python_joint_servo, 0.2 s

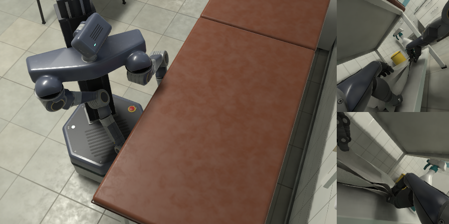R joints 73 -45 -53 58 -68 37 8, 402 152 246, 61 29 -74, 67 32 68, 1, tips 18 35 126, 20 52 126, 4 51 125, -13 47 122, -27 49 109. L joints -43 -55 20 79 15 51 10, 265 295 259, 66 -18 -73, -71 19 -68, 71, tips 15 -8 125, 21 -94 126, 4 -94 125, -13 -95 122, -28 -96 107. Torso joints 120. Camera 1214 -85 2073, -53 21 -82, 36 93 0
right.servo_j([1.273, -0.779, -0.924, 1.013, -1.189, 0.653, 0.144])
right.gripper.move(0.001)
right.move_thumb(0.018, 0.035, 0.126)
right.move_index(0.020, 0.052, 0.126)
right.move_middle(0.004, 0.051, 0.125)
right.move_ring(-0.013, 0.047, 0.122)
right.move_little(-0.027, 0.049, 0.109)
left.servo_j([-0.748, -0.959, 0.355, 1.374, 0.270, 0.894, 0.171])
left.gripper.move(0.071)
left.move_thumb(0.015, -0.008, 0.125)
left.move_index(0.021, -0.094, 0.126)
left.move_middle(0.004, -0.094, 0.125)
left.move_ring(-0.013, -0.095, 0.122)
left.move_little(-0.028, -0.096, 0.107)
torso.move(0.120)

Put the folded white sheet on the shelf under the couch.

right.servo_j([1.270, -0.781, -0.923, 1.019, -1.190, 0.648, 0.146])
right.gripper.move(0.000)
right.move_thumb(0.017, 0.058, 0.118)
right.move_index(0.019, 0.037, 0.120)
right.move_middle(0.005, 0.045, 0.123)
right.move_ring(-0.012, 0.045, 0.120)
left.servo_j([-0.749, -0.955, 0.353, 1.355, 0.266, 0.893, 0.169])
left.gripper.move(0.096)
left.move_thumb(0.016, 0.016, 0.120)
left.move_middle(0.004, -0.095, 0.125)
left.move_ring(-0.013, -0.094, 0.122)
